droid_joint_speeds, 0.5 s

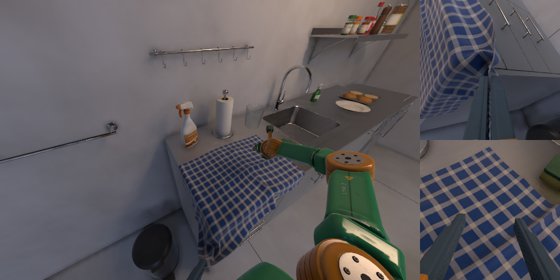R joints 89 76 -115 75 -133 39 75, 449 -532 983, 52 -50 -69, -70 -72 0, 64. L joints 49 27 -124 129 -27 -60 -166, 223 -73 908, 41 -71 -58, -63 25 -74, 2. Torso joints 878. Head -30 38. Camera 128 -47 1459, 68 -39 -62, -50 -87 0

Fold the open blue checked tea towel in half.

[-0.16, -0.52, -0.09, -0.16, -0.16, -0.27, 0.17, 0.17, 0.00, -0.01, 0.00, 0.01, 0.01, -0.01, -0.01, 0.96, -0.002, 0.00, 0.00]
